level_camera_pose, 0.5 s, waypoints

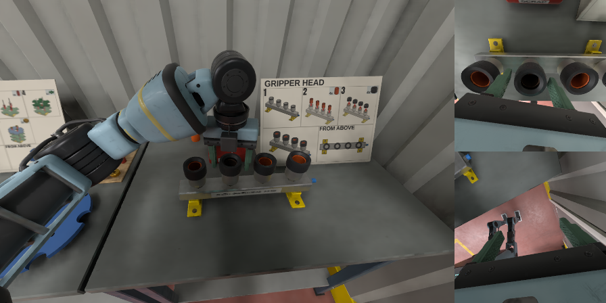R 419 127 73, 0 100 0, 99 0 -12, 110. L 8 294 288, 0 100 0, 99 0 -12, 71. Base. Head 7 41. Camera 438, 0 66 75, 100 0 0
R605532268500600500599500488110 L502574322500600500599500488071 B500500500 E500500

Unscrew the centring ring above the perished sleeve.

L502573322500600499574500433071 E499500
